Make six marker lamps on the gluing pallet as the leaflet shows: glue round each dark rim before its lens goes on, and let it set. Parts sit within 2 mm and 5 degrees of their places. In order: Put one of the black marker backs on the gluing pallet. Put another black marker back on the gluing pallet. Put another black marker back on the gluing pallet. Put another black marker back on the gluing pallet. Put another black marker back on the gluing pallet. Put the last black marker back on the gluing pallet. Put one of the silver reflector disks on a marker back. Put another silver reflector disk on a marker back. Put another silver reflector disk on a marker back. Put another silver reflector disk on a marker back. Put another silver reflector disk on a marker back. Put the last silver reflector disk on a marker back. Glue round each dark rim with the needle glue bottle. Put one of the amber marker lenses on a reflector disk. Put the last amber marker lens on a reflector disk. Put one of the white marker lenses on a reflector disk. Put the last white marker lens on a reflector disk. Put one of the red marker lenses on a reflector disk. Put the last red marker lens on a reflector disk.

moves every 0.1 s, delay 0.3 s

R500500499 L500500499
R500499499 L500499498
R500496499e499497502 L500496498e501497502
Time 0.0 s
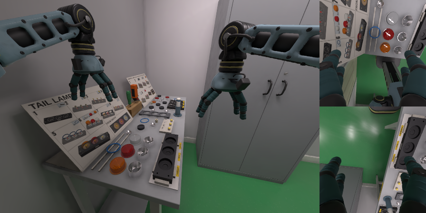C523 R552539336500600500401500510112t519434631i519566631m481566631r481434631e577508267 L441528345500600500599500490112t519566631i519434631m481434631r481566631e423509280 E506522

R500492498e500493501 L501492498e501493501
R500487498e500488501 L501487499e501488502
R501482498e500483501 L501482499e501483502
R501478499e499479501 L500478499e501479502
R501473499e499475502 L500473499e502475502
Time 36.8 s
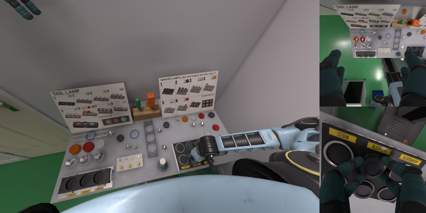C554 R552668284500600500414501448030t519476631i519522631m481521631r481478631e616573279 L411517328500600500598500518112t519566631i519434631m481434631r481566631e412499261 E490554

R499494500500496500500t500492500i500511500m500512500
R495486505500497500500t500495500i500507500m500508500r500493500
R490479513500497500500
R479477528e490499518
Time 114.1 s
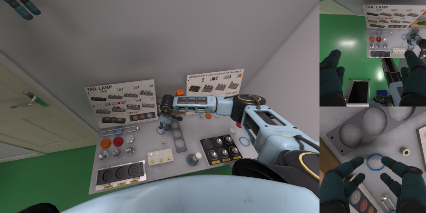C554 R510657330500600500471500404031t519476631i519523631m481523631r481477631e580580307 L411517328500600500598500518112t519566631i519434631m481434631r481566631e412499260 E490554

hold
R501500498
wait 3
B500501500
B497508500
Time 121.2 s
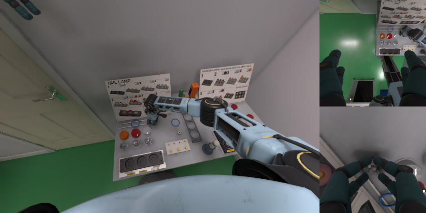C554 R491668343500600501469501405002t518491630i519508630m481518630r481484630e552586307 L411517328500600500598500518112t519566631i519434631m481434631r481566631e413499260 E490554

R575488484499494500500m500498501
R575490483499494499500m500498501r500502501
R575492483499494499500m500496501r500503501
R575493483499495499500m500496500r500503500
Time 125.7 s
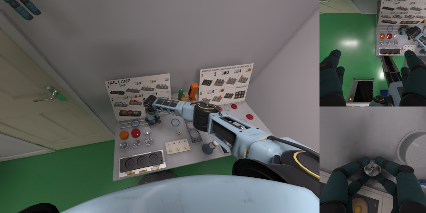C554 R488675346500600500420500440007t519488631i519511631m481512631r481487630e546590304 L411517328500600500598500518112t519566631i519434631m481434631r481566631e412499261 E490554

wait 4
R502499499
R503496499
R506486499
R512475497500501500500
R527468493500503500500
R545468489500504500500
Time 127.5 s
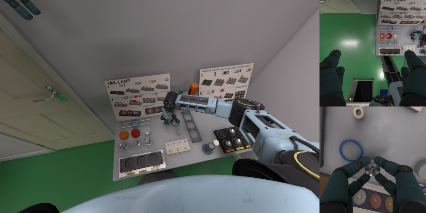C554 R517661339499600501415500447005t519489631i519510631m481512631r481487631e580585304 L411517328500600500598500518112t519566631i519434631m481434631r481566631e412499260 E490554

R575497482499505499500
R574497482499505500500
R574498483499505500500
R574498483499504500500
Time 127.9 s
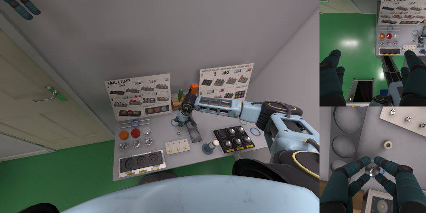C554 R540659334500600501413500450006t519489631i519510631m481512631r481487631e599579296 L411517328500600500598500518112t519566631i519434631m481434631r481566631e412499261 E490554

R574499483500504499500
R573500482500504499500
R573501482500505499500
R573501483499505499500
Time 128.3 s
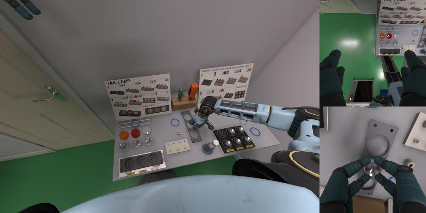C554 R562659329499600500411499455006t519489631i519510631m481512631r481487631e613571285 L411517328500600500598500518112t519566631i519434631m481434631r481566631e412499261 E490554

R572502483499505499500
R569504484500505500500
R557507486500505500500
R543510490
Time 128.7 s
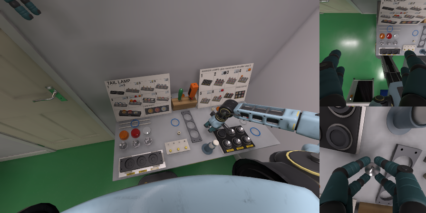C554 R585660324500600500409500459005t519489631i519510631m481512631r481487631e621562274 L411517328500600500598500518112t519566631i519434631m481434631r481566631e412499261 E490554

R525508493500503499500
R513505496
hold
hold
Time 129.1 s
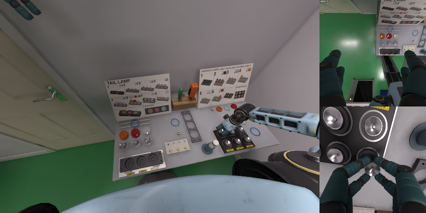C554 R602662321499600500407499464005t519489631i519510631m481512631r481487631e623556267 L410517328500600500598500518112t519566631i519434631m481434631r481566631e412499261 E490554

hold
R499499499
hold
hold
R498499499
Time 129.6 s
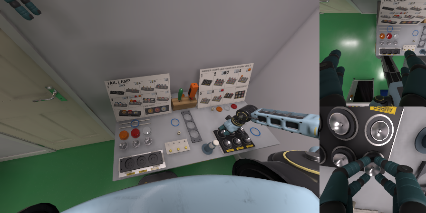C554 R604663320500600500406500465005t519489631i519510631m481512631r481487631e624556267 L411517328500600500598500518112t519566631i519434631m481434631r481566631e412499261 E490554

R498499499
R498499499
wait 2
R499502499
R499506499
R499507498
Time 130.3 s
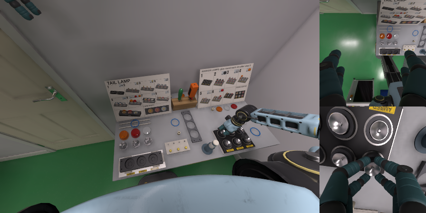C554 R604663320500600500406500465005t519489631i519510631m481512631r481487631e624556267 L411517328500600500598500518112t519566631i519434631m481434631r481566631e412499261 E490554

R499507498
R499505499
R499505499
hold
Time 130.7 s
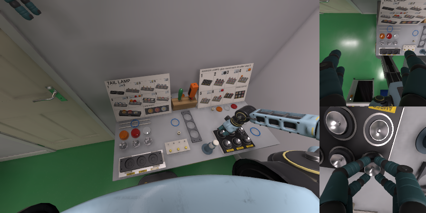C554 R604665320500600500406500465005t519489631i519510631m481512631r481487631e623557267 L410517328500600500598500518112t519566631i519434631m481434631r481566631e412499261 E490554

hold
hold
Ri500496499r500504499
hold
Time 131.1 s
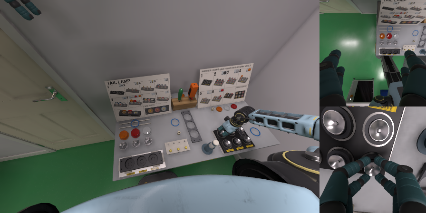C554 R604666320500600500406500465005t519489631i519510631m481511631r481487631e623558268 L411517328500600500598500518112t519566631i519434631m481434631r481566631e412499261 E490554

hold
R500499499
R500498499
hold
R500498498
R500500498
R500502498
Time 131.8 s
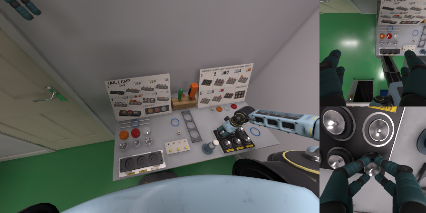C554 R604666320500600500406500465005t519489631i519510631m481511631r481487631e623558268 L410517328500600500598500518112t519566631i519434631m481434631r481566631e412499261 E490554

hold
hold
hold
hold
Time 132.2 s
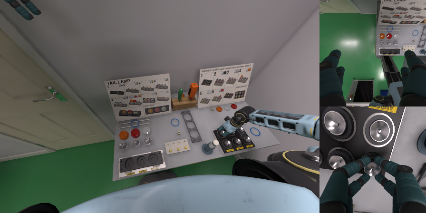C554 R604666320500600500406500465005t519489631i519510631m481511631r481487631e623558268 L411517328500600500598500518112t519566631i519434631m481434631r481566631e412499261 E490554

Ri500497499m500497499r500503499
Rt500501500i500499500m500499500r500501500
Rt500499500i500501500m500501500r500499500
Rt500497500i500503500m500503500r500496500
Rt500495500i500506500m500506500r500494500
Rt500486500i500517500m500515500r500486500
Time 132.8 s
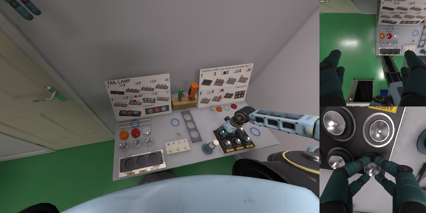C554 R604666320500600500406500465006t519488631i519510631m481512631r481487631e623558268 L410517328500600500598500518112t519566631i519434631m481434631r481566631e412499261 E490554

Rt500484500i500519500m500516500r500484500
Rt500485500i500519500m500516500r500487500
Rt500496500i500508500m500505500r500498500
Rt500502500i500499500m500499500r500503500
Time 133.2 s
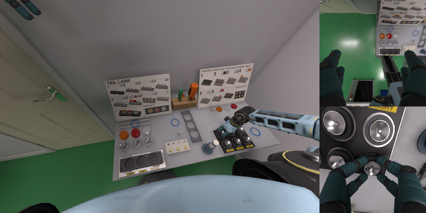C554 R604666320500600500406500465021t519480631i519517631m481519631r481479631e623558268 L410517328500600500598500518112t519566631i519434631m481434631r481566631e412499261 E490554

Rt500504500i500495500
Rt500503500m500497500
hold
hold
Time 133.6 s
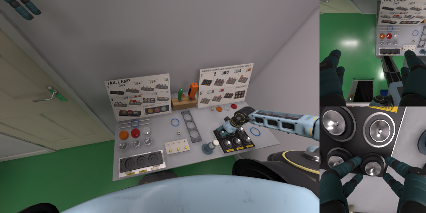C554 R604666320500600500406500465040t519473631i519529631m481527631r481473631e623558268 L411517328500600500598500518112t519566631i519434631m481434631r481566631e412499261 E490554

R499497499
R499486499501498501500
R498471498501495501500
R495452495501487501500
R491440492502478501500
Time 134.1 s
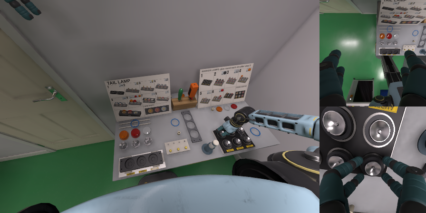C554 R604666320500600500406500465035t519475631i519525631m481525631r481475631e623558268 L410517328500600500598500518112t519566631i519434631m481434631r481566631e412499261 E490554

R485438486502469501500e506468468
R479444482503462502500
R475456479503458503500
R473467477503455504500
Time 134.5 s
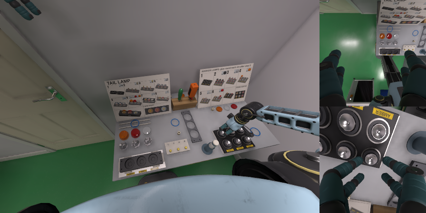C554 R602652319499600502412500452034t519475631i519525631m481525631r481475631e625551263 L411517328500600500598500518112t519566631i519434631m481434631r481566631e412499261 E490554

R472476476502455504500
R471482476501454504500
R471487476501455504500
R471491476501455505500
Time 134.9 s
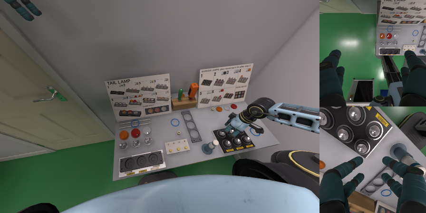C554 R595639313495600504441501419034t519475631i519525631m481525631r481475631e626543254 L410517328500600500598500518112t519566631i519434631m481434631r481566631e412499261 E490554

R472494476500455505500
R472497476500455505500
R474499478499456505500e501503502
R476501480499457505500e501507505
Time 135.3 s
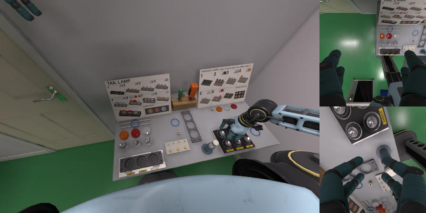C554 R587635306490599502485500401034t519475631i519525631m481525631r481475631e625539250 L410518329500600500598500518112t519566631i519434631m481434631r481566631e412499261 E490554

R481502484499463504500
R486504489499470503500
R492503493499480502500
hold
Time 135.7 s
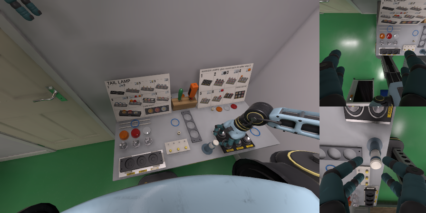C554 R579635300486599495531500405034t519475631i519525631m481525631r481475631e625539250 L410517329500600500598500518112t519566631i519434631m481434631r481566631e412499261 E490554

hold
hold
hold
hold
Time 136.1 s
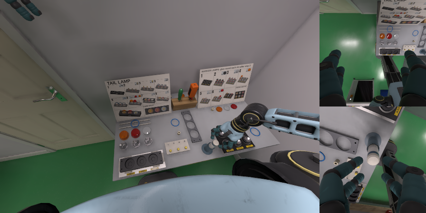C554 R576636298485598491551500414034t519475631i519525631m481525631r481475631e625541252 L410518328500600500598500518112t519566631i519434631m481434631r481566631e412499261 E490554

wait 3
R500500498
hold
hold
R500499499
hold
hold
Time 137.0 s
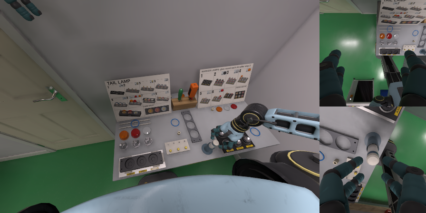C554 R576636297485598491551500414034t519475631i519525631m481525631r481475631e625541252 L410517328500600500598500518112t519566631i519434631m481434631r481566631e412499261 E490554

R499505499t500505500i500495500m500495500r500505500
R499511498
R499520498t500505500i500495500r500505500
R500525499t500505500i500495500m500495500r500505500
R500528499t500505500i500495500m500496500r500505500
R500528499t500505500i500495500m500496500r500505500
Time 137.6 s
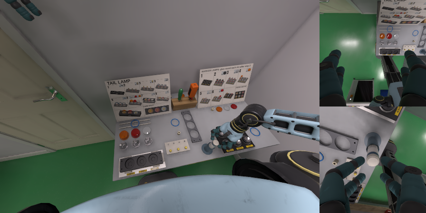C554 R576638297485598491551500414027t519479631i519522631m481522631r481478631e625541253 L410517328500600500598500518112t519566631i519434631m481434631r481566631e412499261 E490554

R499525498t500505500i500495500m500496500r500505500
R499521498t500505500i500495500m500496500r500505500
R499515498t500505500i500495500m500496500r500505500
R500511499t500505500i500495500m500496500r500505500
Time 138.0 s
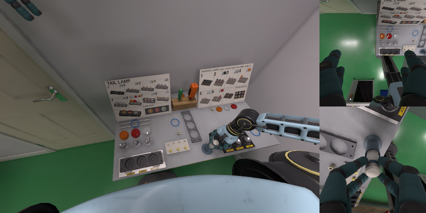C554 R576646298485598491551500414016t519484631i519516631m481517631r481483631e625545257 L410517328500600500598500518112t519566631i519434631m481434631r481566631e412499261 E490554

Rt500505500i500495500m500496500r500505500
Rt500499500i500501500m500498500r500499500
Rt500505498i500492497m500492497r500508497
Rt500510495i500484492m500484493r500516492
